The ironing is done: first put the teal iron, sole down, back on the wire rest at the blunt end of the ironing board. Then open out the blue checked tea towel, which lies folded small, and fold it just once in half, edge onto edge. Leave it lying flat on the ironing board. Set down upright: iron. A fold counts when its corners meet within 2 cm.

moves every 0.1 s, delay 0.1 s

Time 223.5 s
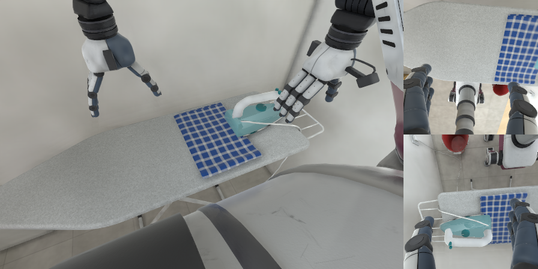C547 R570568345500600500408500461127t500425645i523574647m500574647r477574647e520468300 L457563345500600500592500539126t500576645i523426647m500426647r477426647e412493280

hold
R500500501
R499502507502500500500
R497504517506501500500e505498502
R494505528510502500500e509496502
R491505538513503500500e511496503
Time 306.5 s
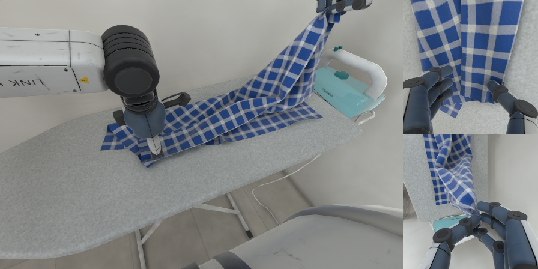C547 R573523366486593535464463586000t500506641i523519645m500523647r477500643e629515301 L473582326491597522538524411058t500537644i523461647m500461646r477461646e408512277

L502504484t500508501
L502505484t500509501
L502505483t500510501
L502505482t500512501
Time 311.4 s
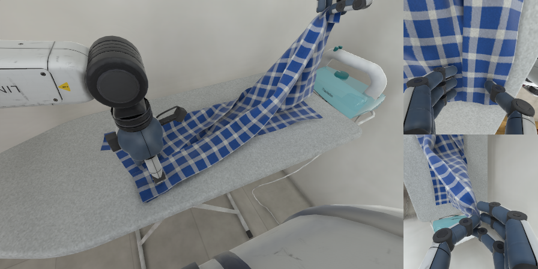C547 R573523366486593535464462586000t500506641i523519645m500523647r477500643e629515301 L475584309500600500551500414047t500533644i523468647m500468647r477468647e404514275

hold
hold
L499502501t500511501i500491500m500491500r500491500
L499502502t500522500i500483500m500483500r500483500
L498502503t500534498i500476500m500476500r500476500
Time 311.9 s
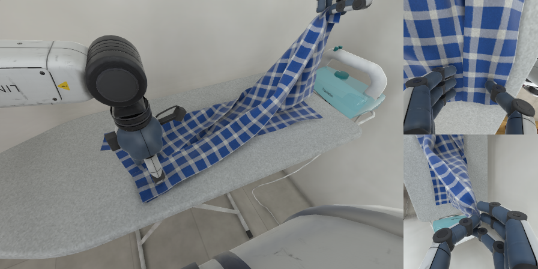C547 R573523366486593535464463586000t500506641i523519645m500523647r477500643e629515301 L475584309500600500551500414053t500535645i523464647m500464647r477464647e404514275

L498502502t500545494i500473500m500473500r500476500
L498502502t500545490i500468499m500474500r500470499
L498502504t500528493i500472498m500484500r500475498
L497501504t500505500i500477494m500490499r500487498
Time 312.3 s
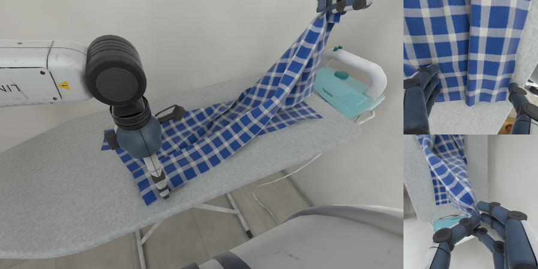C547 R573523366486593535464463586000t500506641i523519645m500523647r477500643e629515301 L475584310500600500551500414126t500581641i523431648m500432647r477431647e404514275

L498500504t500492505i500487495m500495499r500499500
L498501503t500490506i500495498
L498502503i500506503
L498502503i500511504
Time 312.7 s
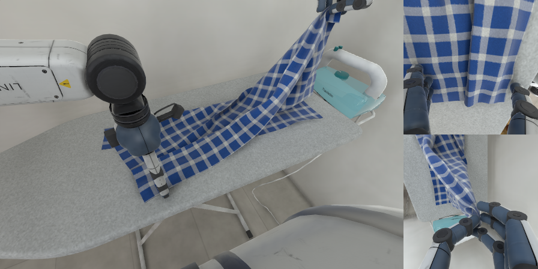C547 R573523366486593535464462586000t500506641i523519645m500523647r477500643e629515301 L474584311500600500551500414126t500578644i523415643m500426646r477425646e404514275

L498502503m500500501
L498503503i500505501m500500501
L498503504t500498501i500504501
L497503504i500504501m500500499
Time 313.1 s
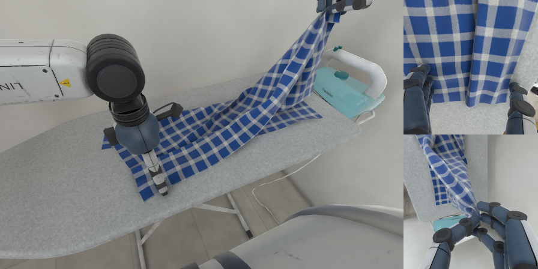C547 R573523366486593535464462586000t500506641i523519645m500523647r477500643e629515301 L473584313499600501551501414126t500578644i523424646m500427648r477426647e404514275

L497502504t500497501m500499499
L497502504i500502501m500498498
L497502504t500497501m500497499
L498502504m500496499
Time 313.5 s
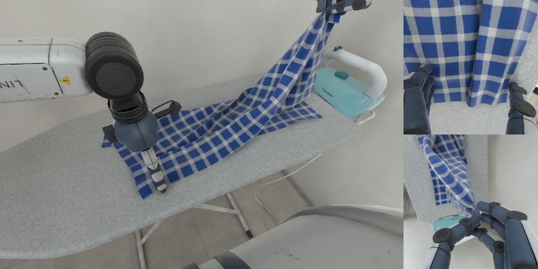C547 R573523366486593535464463586000t500506641i523519645m500523647r477500643e629515301 L472584314499600501551501414126t500576645i523428647m500427647r477426647e404515275

L498502504t500498500m500497499
L497503504i500498500
L497502504i500497499m500501500
L497502503i500496499
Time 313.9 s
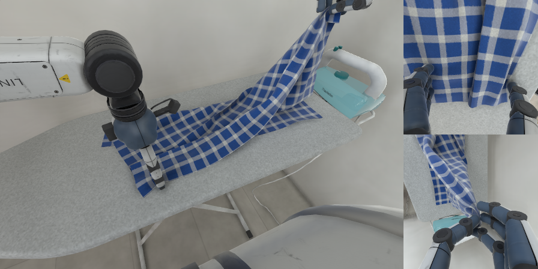C547 R573523366486593535464462586000t500506641i523519645m500523647r477500643e629515301 L471584315499600501551501414126t500574645i523429648m500425646r477426647e403515275

L498502503t500501500
L498502503i500496499
L498502504t500501500
L497502504i500498499
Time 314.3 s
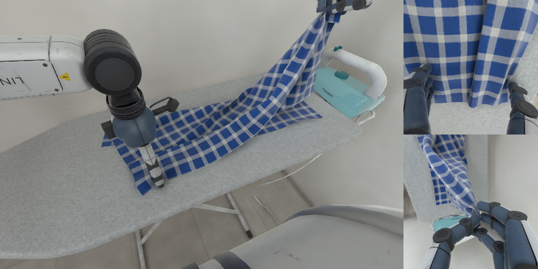C547 R573523366486593535464462586000t500506641i523519645m500523647r477500643e629515301 L471584316499600501551501414126t500575645i523426647m500426646r477426647e403515275

L497502504
L497502504
L498502503
L498502503
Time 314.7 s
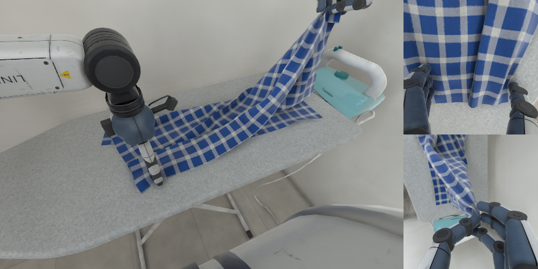C547 R573523366486593535464462586000t500506641i523519645m500523647r477500643e629515301 L470584318499600501551501414126t500576645i523425646m500426646r477426647e404515275

hold
Li500501500
Lt500499501r500499499
hold
L500500500t500495501i500505500m500505500r500503499
L500493500t500487500i500513500m500512500r500512500
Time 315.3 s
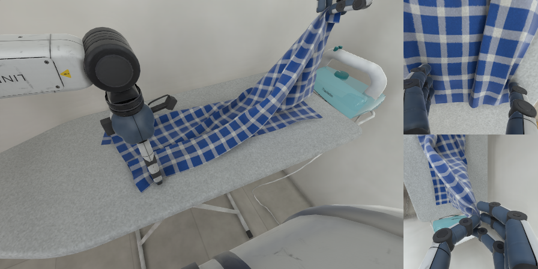C547 R573523366486593535464463586000t500506641i523519645m500523647r477500643e629515301 L470584318499600501551501414126t500576645i523426646m500426646r477427646e404515275

L500485500i500513500m500513500r500513500
L500481499501501500500t500490499i500512500m500512500r500512500
L500482497503502501500t500493499i500512500m500512500r500512500
L499487494505503503500t500494500i500513500m500512500r500512500
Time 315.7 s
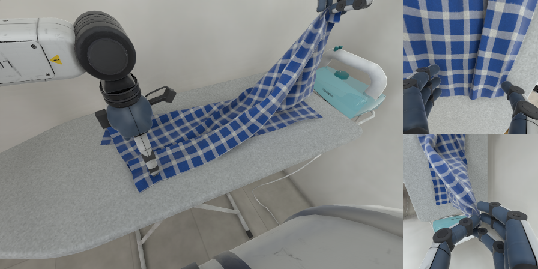C547 R573523366486593535464462586000t500506641i523519645m500523647r477500643e629515301 L470577318499600503550503413101t500562645i523443646m500443647r477443647e403511274

L500493492507505504500t500494500i500512500m500512500r500512500
L500497492508505504500t500493500i500505500m500505500r500505500
L500500492507504503500t500492499i500504500m500504500r500504500
L500501493506504503500t500491499
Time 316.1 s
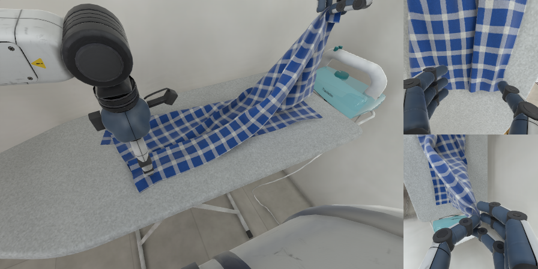C547 R573523366486593535464463586000t500506641i523519645m500523647r477500643e629515301 L469575315494599512545513412086t500556645i523453646m500453647r477453647e402508272

L500501494506504503500t500499500i500503500m500502500
L499501494506504503500t500493501i500506500m500506500r500506500
L499501494505504502500t500495500i500501500m500501500r500501500
L500500496503502501500t500492500i500503500m500503500r500503500
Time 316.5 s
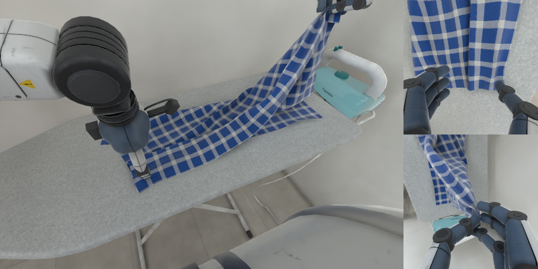C547 R573523366486593535464463586000t500506641i523519645m500523647r477500643e629515301 L469576313491597521539523411076t500550645i523457646m500456647r477456646e401506271

Lt500498499i500498500m500498500r500498500
hold
Lt500501500
hold
L500503500
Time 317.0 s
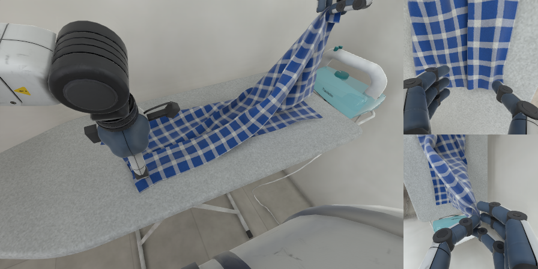C547 R573523366486593535464463586000t500506641i523519645m500523647r477500643e629515301 L469576312491597523538525411074t500547645i523456646m500455647r477455647e401505270

L500507500
L500509500
L500510500
L500510500
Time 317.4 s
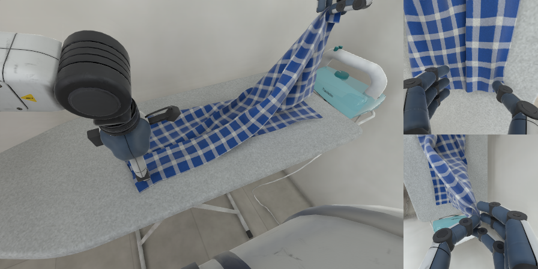C547 R573523366486593535464463586000t500506641i523519645m500523647r477500643e629515301 L469578312491597523538525411074t500547645i523456646m500455647r477455647e401506271

L500510500
L500507500
L500504500
hold
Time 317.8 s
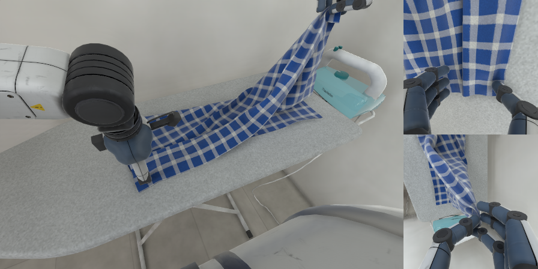C547 R573523366486593535464462586000t500506641i523519645m500523647r477500643e629515301 L469581312491597523538524411073t500546645i523456646m500455647r477455647e401508272

hold
L500503500
L501502497501500501500
L503502493t500502500
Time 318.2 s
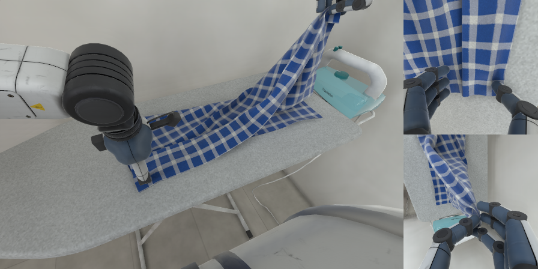C547 R573523366486593535464463586000t500506641i523519645m500523647r477500643e629515301 L469581312491597522538524410072t500545645i523456646m500455647r477455647e401508272

L504502490
L504502489t500505501
L504503490t500507501
L504503490t500508501
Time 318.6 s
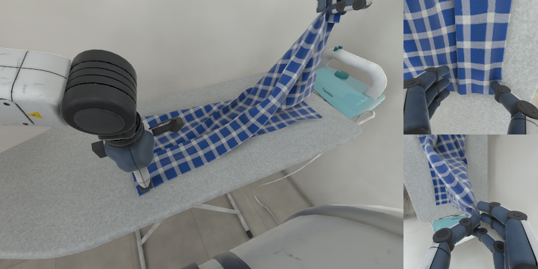C547 R573523366486593535464463586000t500506641i523519645m500523647r477500643e629515301 L471581308491597523538525411069t500542645i523456646m500455647r477455647e402507272

L504503490t500510500
L504504489t500511500
L504504489t500512500
L504504489t500514500
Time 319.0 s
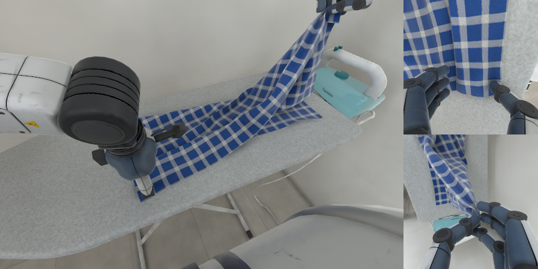C547 R573523366486593535464463586000t500506641i523519645m500523647r477500643e629515301 L472582304491597523538525411068t500541645i523456646m500455647r477455647e403507272

L504504489t500515500
L504504489t500516500
L503504492t500517500
Lt500517500
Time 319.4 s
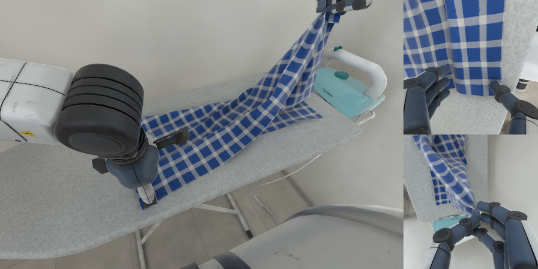C547 R573523366486593535464463586000t500506641i523519645m500523647r477500643e629515301 L474581301491597523538524411069t500542645i523456646m500455647r477455647e403506272

Lt500517500
Lt500517499
Lt500517499
Lt500517499
hold
Lt500516499
Lt500519498i500496500m500497500r500497500
L498506501496499499500t500529496i500488500m500488500r500488500
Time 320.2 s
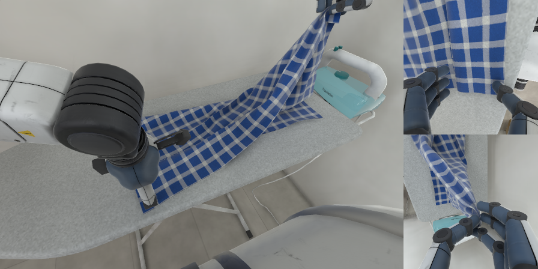C547 R573523366486593535464463586000t500506641i523519645m500523647r477500643e629515301 L474581301491597522538524411074t500547645i523456646m500455647r477455647e403506272

L496507506490498497500t500536494i500481500m500481500r500481500
L495506508488498496500t500543489i500478500m500475500r500476500
L496505506488498495500t500529493i500485501m500482500r500484501
L497501504492498496500t500512497i500491500r500490500
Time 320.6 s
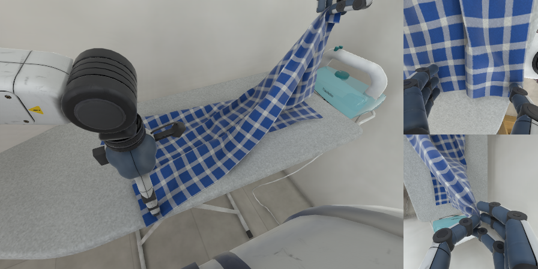C547 R574523366486593535464463586000t500506641i523519645m500523647r477500643e629515301 L473583303496600508541509409126t500582640i523434647m500432647r477433647e402509272

L497500503496498498500t500493505i500494500m500497500r500496500
L497501503499498500500t500487507
L497502503500497500500t500489506
L497503502500497500500t500493503
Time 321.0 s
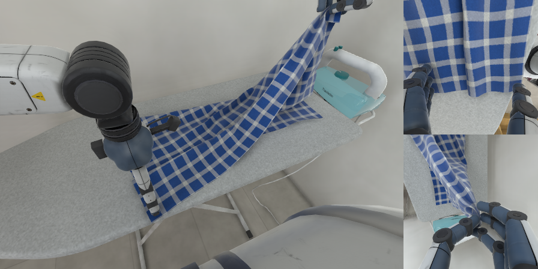C547 R574522366486593535464462586000t500506641i523519645m500523647r477500643e629515301 L472583304499600502544502410126t500581643i523426647m500426647r477426647e400511272

L497503502500498500500
L498503502500498500500
L498503503500498500500
L497503503500498500500t500497501
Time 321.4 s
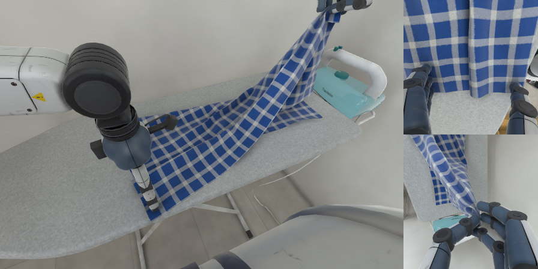C547 R573523366486593535464462586000t500506641i523519645m500523647r477500643e629515301 L471584305499600502547502412126t500578644i523426647m500426647r477426647e400512272

L497503503
L498502503
L498502504t500495503
L498503504t500494503
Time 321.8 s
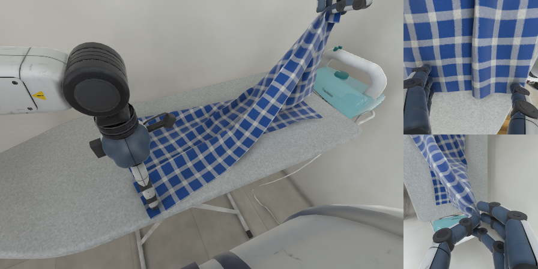C547 R573523366486593535464462586000t500506641i523519645m500523647r477500643e629515301 L470584306499600501548502412126t500579643i523426647m500426647r477426647e399512272

L498502504m500500499r500500499
L498502503t500492503
L498503503t500492503
Lm500499500
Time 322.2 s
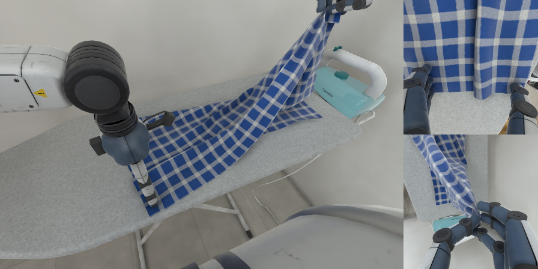C547 R573523366486593535464463586000t500506641i523519645m500523647r477500643e629515301 L469584307499600501548501412126t500578644i523426647m500427646r477427647e399512272

L498502502t500492503
Lt500492504r500499500
Lt500492504
Li500501499r500499500
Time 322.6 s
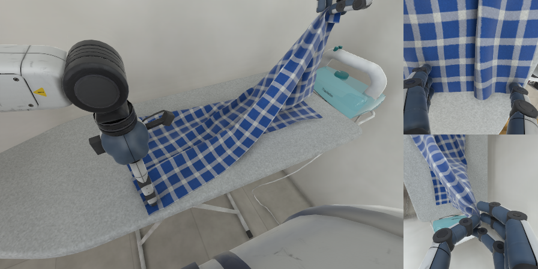C547 R573523366486593535464463586000t500506641i523519645m500523647r477500643e629515301 L469584307499600501548501412126t500577644i523426647m500426647r477426646e399513272

Lt500492503
Lt500492503
L499500501t500492501i500505500m500506500r500507500
L499492501t500498500i500513500m500512500r500513500
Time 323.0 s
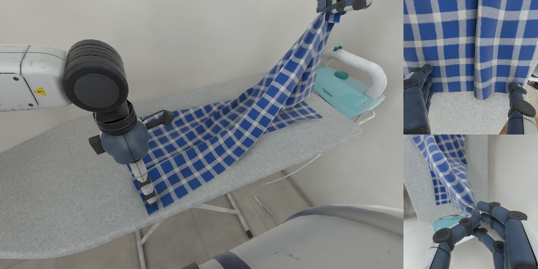C547 R573523366486593535464463586000t500506641i523519645m500523647r477500643e629515301 L469584307500600501548501412126t500576645i523427646m500426647r477425646e399513272

L500485500t500501500i500513500m500512500r500512500
L503483498501499500500i500512500m500511499r500512500
L506487497501498500500i500512500m500511500r500512500
L506494498500498500500i500512500m500511500r500512500
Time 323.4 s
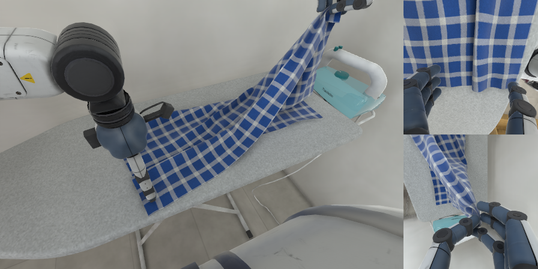C547 R573522366486593535464462586000t500506641i523519645m500523647r477500643e629515301 L470578307499600502549502413117t500576645i523442647m500441647r477441647e399510271

L506498498500498500500i500512500m500512500r500512500
L506500498500498500500t500499500i500512500m500512500r500512500
L505500497i500511500m500512500r500512500
L505501497499499500500i500505500m500505500r500505500
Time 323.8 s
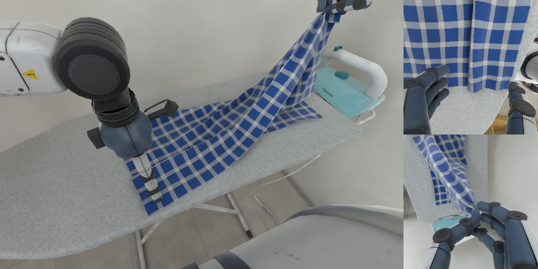C547 R573523366486593535464463586000t500506641i523519645m500523647r477500643e629515301 L472578306499600502551502414103t500576645i523457647m500455647r477456647e401508271

L505501497499498500500i500504500m500505500r500505500
L505501498500498500500t500498501i500501500m500501500r500501500
L505500498500498500500t500491503i500504500m500504500r500504500
L505500498t500495500i500502500r500502500
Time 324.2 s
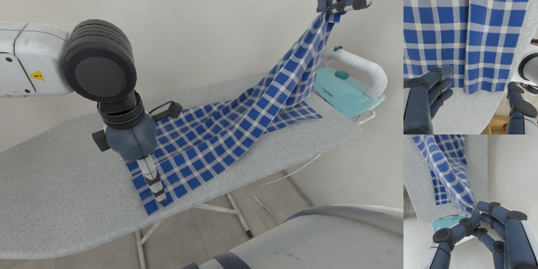C547 R573523366486593535464463586000t500506641i523519645m500523647r477500643e629515301 L474578305499600502553502415097t500575645i523462647m500460647r477461647e403508272

L505501498500499500500t500490499i500501500
L505501497500498500500t500493498
L505500497t500486499
L505500498500498499500t500481499
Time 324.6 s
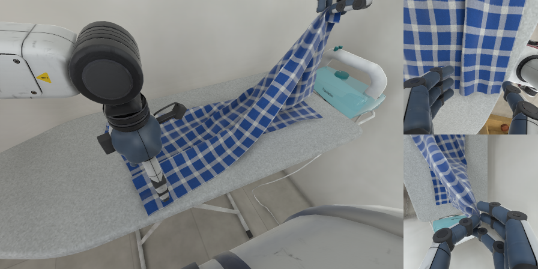C547 R573523366486593535464463586000t500506641i523519645m500523647r477500643e629515301 L476578304499600501556502417084t500564646i523463647m500463647r477463647e404507273

L505501498t500480499
Lt500483499
Lt500496500i500501500m500502500r500502500
Lt500492499i500505499m500505499r500505499
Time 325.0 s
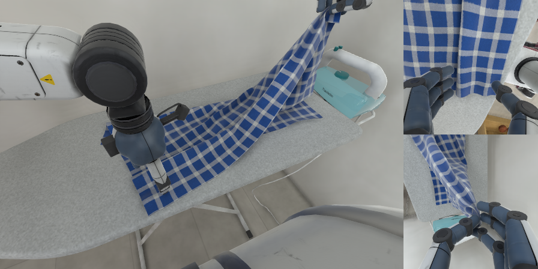C547 R573523366486593535464463586000t500506641i523519645m500523647r477500643e629515301 L478578303499600501557501418063t500544645i523463647m500463647r477463647e405507274

Lt500495500i500499500m500500499r500500499
Lt500494500i500501500m500501500r500501500
Lt500498500i500497500m500497500r500497500
Lt500499500
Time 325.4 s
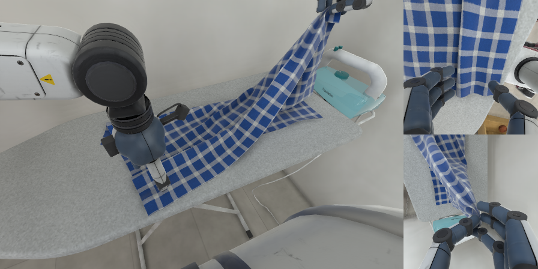C547 R573523366486593535464463586000t500506641i523519645m500523647r477500643e629515301 L478578303500600501557501418057t500539645i523464646m500465646r477465646e405507274

Lr500498500
hold
L500501500
L501506500
L501511500
L500514499
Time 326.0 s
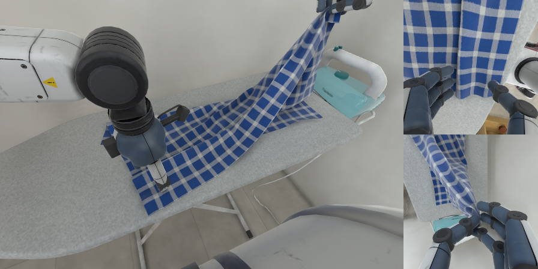C547 R573523366486593535464463586000t500506641i523519645m500523647r477500643e629515301 L478580303500600501557501418058t500539645i523463646m500463646r477463646e405508274

L500513499
hold
L501502500
hold
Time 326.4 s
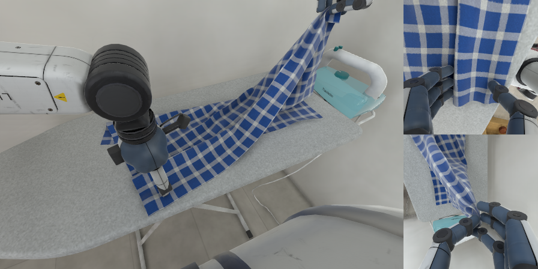C547 R573523366486593535464463586000t500506641i523519645m500523647r477500643e629515301 L478584303500600501557501418058t500539645i523463646m500463646r477463646e405510275

hold
hold
L499501500
hold
L500501500
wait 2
L500502500
hold
L500503500
Lr500500501
Lt500499501
Lr500501501
hold
Lt500495500i500505500m500505500r500505500
